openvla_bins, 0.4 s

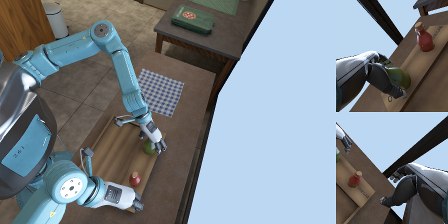R -136 261 549, -15 56 82, 97 23 2, 62, tips 15 8 125, 21 85 125, 4 86 125. L -75 136 787, -15 56 81, -80 -55 23, 85, tips 15 4 125, 22 -97 125, 3 -97 126. Base. Camera 827, 15 -56 -82

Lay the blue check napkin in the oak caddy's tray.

128 128 128 128 128 128 166 128 128 128 128 128 128 128 128 128 132 114 107 128 128 128 228 128 128 128 128 128 128 129 128 128 128 128 128
